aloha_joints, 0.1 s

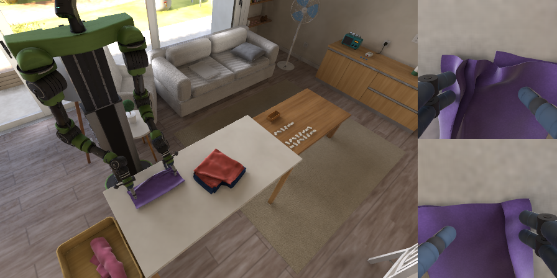R joints -28 -16 95 -37 -40 -129, 413 -103 814, 15 -1 -99, -99 5 -15, 69, tips 0 -44 145, 12 43 147, -12 42 147. L joints -11 -20 98 -22 -32 -151, 415 187 814, 15 2 -99, 99 7 15, 69, tips 0 43 146, 12 -42 147, -12 -43 147. Torso joints 756. Base. Camera 1217 -205 2140, -49 45 -75, 62 78 5
[-0.191, -0.344, 1.704, -0.385, -0.559, -2.642, 0.55, 0.000, 0.043, 0.146, 0.012, -0.042, 0.147, -0.012, -0.043, 0.147, -0.487, -0.283, 1.655, -0.640, -0.703, -2.249, 0.55, 0.000, -0.044, 0.145, 0.012, 0.043, 0.147, -0.012, 0.042, 0.147, 0.756, 0.000, 0.000, 0.000]

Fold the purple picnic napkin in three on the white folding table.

[-0.193, -0.344, 1.682, -0.401, -0.539, -2.623, 0.55, 0.000, 0.044, 0.146, 0.012, -0.042, 0.147, -0.012, -0.043, 0.147, -0.489, -0.282, 1.632, -0.656, -0.687, -2.227, 0.55, 0.000, -0.044, 0.145, 0.012, 0.043, 0.146, -0.012, 0.043, 0.147, 0.756, 0.000, 0.000, 0.000]
